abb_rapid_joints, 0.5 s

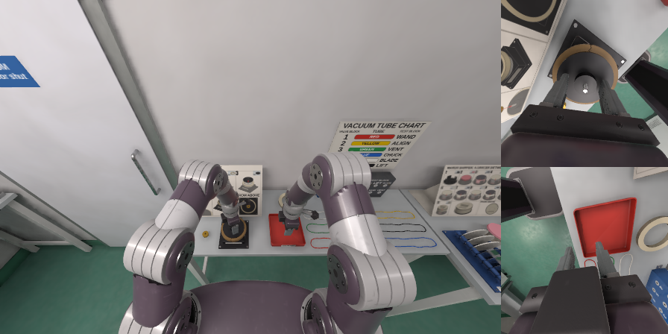R joints -6 17 36 107 0 20 -85, 380 -158 1009, 0 0 -100, 100 1 0, 42. L joints -16 33 36 90 0 20 129, 422 89 943, 0 0 -100, -92 -40 0, 58. Torso joints 832. Base. Camera 26 1 1713, 73 1 -69, 1 -100 0
T_ROB_R: MoveAbsJ [-5.7,17.1,35.6,107.2,-0.3,19.9,-84.8], vmax, fine, tool0;
T_ROB_R: g_MoveTo 42.1;
T_ROB_L: MoveAbsJ [-15.5,33.4,36.3,90.3,-0.1,19.9,129.1], vmax, fine, tool0;
T_ROB_L: g_MoveTo 57.8;
Set_torso [832.0];
Set_base [0.0,0.0,0.0];

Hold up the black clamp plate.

T_ROB_R: MoveAbsJ [-5.7,17.1,35.6,107.2,-0.3,20.0,-84.9], vmax, fine, tool0;
T_ROB_L: MoveAbsJ [-15.5,33.6,36.4,90.3,0.0,19.7,129.0], vmax, fine, tool0;
T_ROB_L: g_MoveTo 17.8;
